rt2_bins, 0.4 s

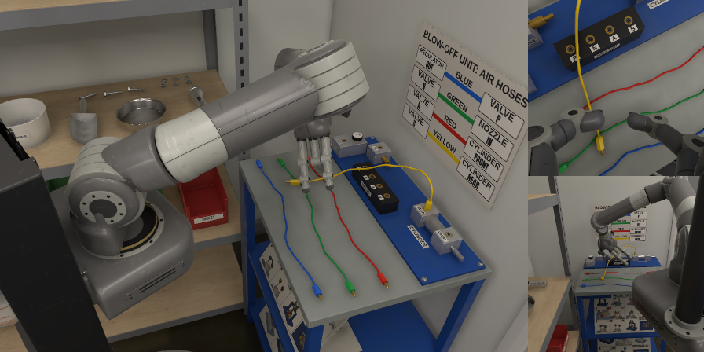R 636 22 116, 17 -31 -93, -82 -58 4, 27, tips 0 -26 158, 30 124 157, 0 24 160, -30 124 157. Base. Camera -125 -590 870, 51 58 -64, 75 -66 1

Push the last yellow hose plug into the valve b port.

0 108 176 93 173 163 132 210 128 128 128 128 128 128 128 128 128 128 128 128 128 128 128
